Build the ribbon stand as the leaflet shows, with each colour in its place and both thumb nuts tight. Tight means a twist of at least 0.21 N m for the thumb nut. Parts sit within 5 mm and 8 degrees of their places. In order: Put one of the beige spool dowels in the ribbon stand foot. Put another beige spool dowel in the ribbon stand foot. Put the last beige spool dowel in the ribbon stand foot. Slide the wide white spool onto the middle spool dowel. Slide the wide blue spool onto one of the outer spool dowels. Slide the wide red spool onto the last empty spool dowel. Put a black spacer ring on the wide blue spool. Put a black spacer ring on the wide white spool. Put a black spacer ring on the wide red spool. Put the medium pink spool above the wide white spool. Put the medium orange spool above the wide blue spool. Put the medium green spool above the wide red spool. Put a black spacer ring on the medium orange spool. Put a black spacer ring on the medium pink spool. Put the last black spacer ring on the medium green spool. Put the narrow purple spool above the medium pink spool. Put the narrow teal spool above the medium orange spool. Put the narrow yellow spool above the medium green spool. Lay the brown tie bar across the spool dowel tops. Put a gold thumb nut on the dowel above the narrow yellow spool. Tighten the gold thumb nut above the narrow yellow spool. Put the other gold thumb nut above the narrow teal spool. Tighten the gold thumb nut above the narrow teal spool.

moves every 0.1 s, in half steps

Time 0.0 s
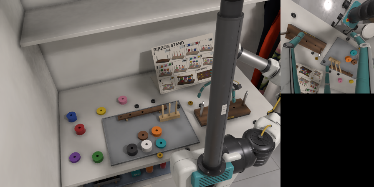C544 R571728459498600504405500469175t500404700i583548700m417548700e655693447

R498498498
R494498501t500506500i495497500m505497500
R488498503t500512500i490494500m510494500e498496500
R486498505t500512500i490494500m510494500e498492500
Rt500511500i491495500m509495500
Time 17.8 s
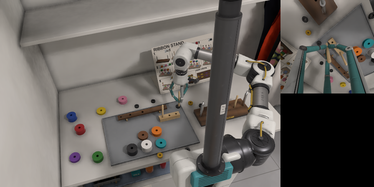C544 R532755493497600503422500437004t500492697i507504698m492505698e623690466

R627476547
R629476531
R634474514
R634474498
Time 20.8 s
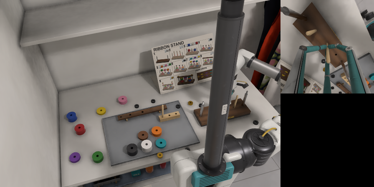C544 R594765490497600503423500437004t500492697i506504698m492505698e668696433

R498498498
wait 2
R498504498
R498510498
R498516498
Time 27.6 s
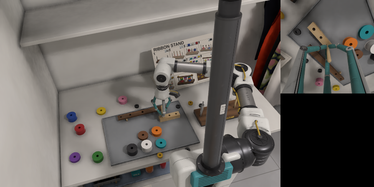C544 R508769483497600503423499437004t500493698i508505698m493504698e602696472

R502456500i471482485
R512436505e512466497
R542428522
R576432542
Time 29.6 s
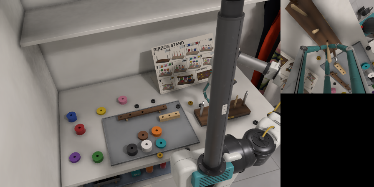C544 R576755486497600503424500436004t500493698i508505698m493504698e659692443

R498516498
R498508498
hold
hold
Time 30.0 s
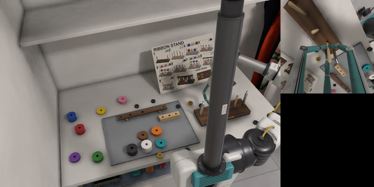C544 R576757486497600503424500435004t500493698i508505698m493504698e659693443

Ri470483484m529486485
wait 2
R496506496
R493514495
R493522495
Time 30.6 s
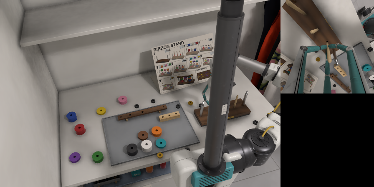C544 R576759486497600503424500435004t500493698i508505698m493505698e659694443

R496526496
R498524496500500502500
R498522498
R498516498
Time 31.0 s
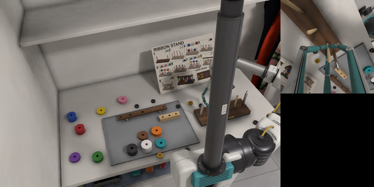C544 R575763485497600503424499435004t500493698i508505698m493505698e659695443

R498514498
hold
hold
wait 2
R500506498
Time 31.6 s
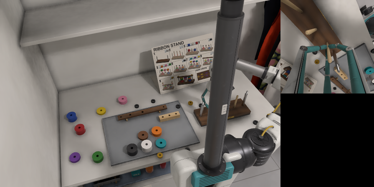C544 R575765486497600503424499435004t500493698i508505698m493505698e659696443

R500514498
R500518498
R498516498t500514495i477486489m523489490
R498512498t500505498i492495497m508496497
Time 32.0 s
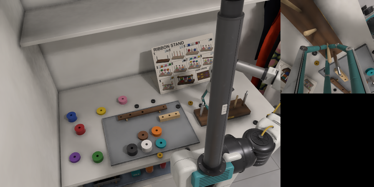C544 R576767486497600503424499435004t500493698i508505698m493505698e659697443

R498508496t500499500i500501500m499500500e502498498
Rt500499500i501501500m499501500
Rt500499500i501501500m499501500
R498498498t500499500i502501500m499501500
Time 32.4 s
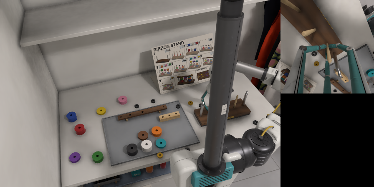C544 R575769486497600503424499435009t500490698i510507699m492505699e659696443

Rt500495500i505503500m495503500
Rt500493500m494503500
Rt500494501m495503501
hold
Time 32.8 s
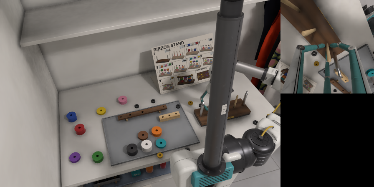C544 R575769486497600503424499435021t500483699i515509699m486508699e659696443

R498496498
R498490498m499500500
R498464496i501500501
R498432496
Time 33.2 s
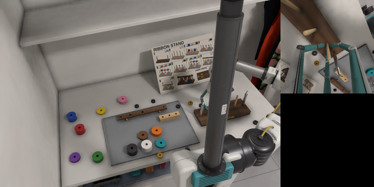C544 R575767486497600503424499435023t500482699i515510699m485509700e659696443

R498398496
R498378496
R498380496500488498500
R495394494500472498500
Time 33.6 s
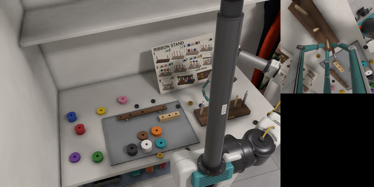C544 R575750485496600503425499434024t500482699i516510700m484509700e658691444

R483416489500460498500e485470511
R466434483500454500500e479472516
R450458474500454500500
R437482467500452500500
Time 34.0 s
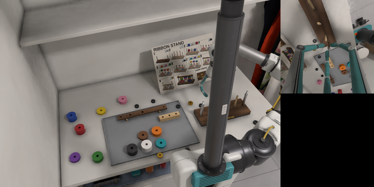C544 R570738481496600502445500416024t500482699i516510700m484509700e654686447

R433502464500452498500
R432514462500452500500
R430520460500452500500
R430524460500452500500
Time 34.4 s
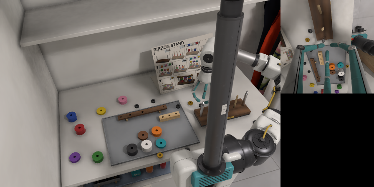C544 R560740474496600501470500405024t500482699i516510700m484509700e648686452

R430524462500452500500
R430524462500454500500t500498500i501500500m498501500
R430524462500454500500t500492500i506503500m494504500
R430524460500454500500t500487500i511506500m489506500e458502528
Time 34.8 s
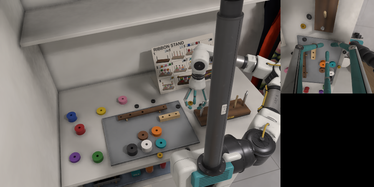C544 R551744468496600500493500400029t500479699i518510700m482510700e640687458

R432524460500452500500t500485500i514508500m486508500e454506528
R432524460500452500500t500484500i514508500m485508500e452508528
R432524460500452502500t500487500i512507500m488507500e448510527
R430524460500452502500
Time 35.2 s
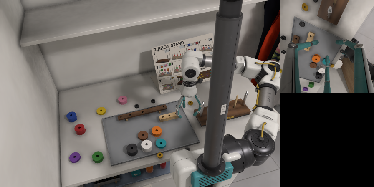C544 R541748461497600499521500402070t500458699i535520700m464520700e630687463

R430522460500452500500
R430524460500452500500
R430524462500454500500
R432524462500454500500
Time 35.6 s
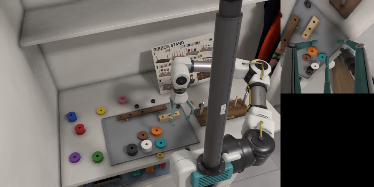C544 R530753453497600498549500413076t500455699i539522700m461522700e619689468

R432522462500454500500
R432522462500452500500
R430524462500452502500
R430524460500452502500
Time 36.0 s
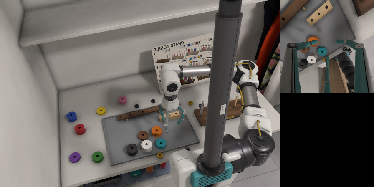C544 R520757447498600497571500430076t500455699i539522700m461522700e607691471

R430524460500452500500
R430524462500452500500
R430524462500454500500
R430524462500454502500
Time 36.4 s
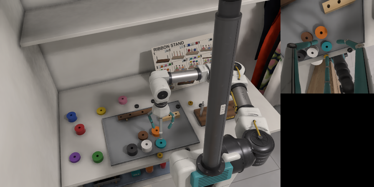C544 R511761442499600497586499449076t500455699i539522700m461522700e594693473

R428526458500458502500
R422528457500464500500
R422528457500476500500
R428524460
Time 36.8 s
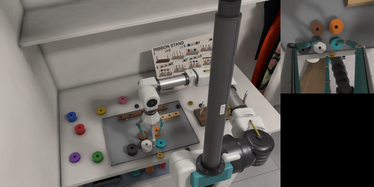C544 R499766435500600496595499469076t500455699i539522700m461522700e579696472

R447518469
R466512479
R481506488
hold
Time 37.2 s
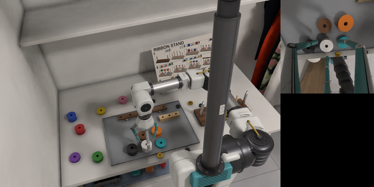C544 R493769432500600496595499470076t500455699i539522700m461522700e572697471

R494500497
hold
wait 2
R498514496e502502500
R497532494
